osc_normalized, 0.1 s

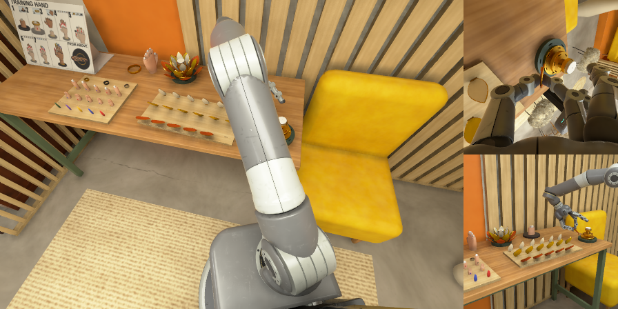R 612 -68 100, -48 -37 -80, -61 -52 60, 0, tips 0 -12 175, 30 95 176, 0 8 178, -30 96 176. Base. Head -10 56. Camera 10 144 682, 55 -10 -83, -17 -98 0

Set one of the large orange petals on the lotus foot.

[-0.012, -0.021, -0.044, 0.000, 0.000, 0.000, 1.00, 0.000, 0.000, 0.000, 0.000, 0.000, 0.000, 0.000, 0.000, 0.000, 0.000, 0.000, 0.000, 0.000, 0.000, 0.000, 0.000, 0.000]
